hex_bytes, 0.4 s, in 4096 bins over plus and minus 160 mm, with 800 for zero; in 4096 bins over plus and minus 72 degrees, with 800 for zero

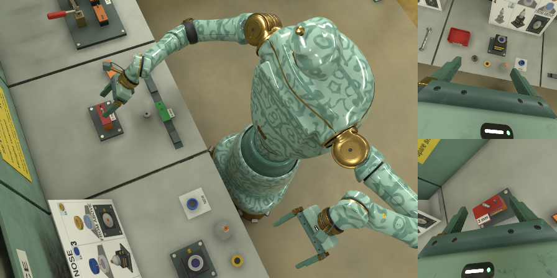R -238 1274 623, -64 68 -36, -20 31 93, 94. L 330 1050 119, -57 76 -31, -43 4 90, 110. Base. Camera 1376, 10 93 37, 99 -11 0

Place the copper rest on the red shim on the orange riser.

8BD9286CC78763ABFD912800800800800800800000800800800
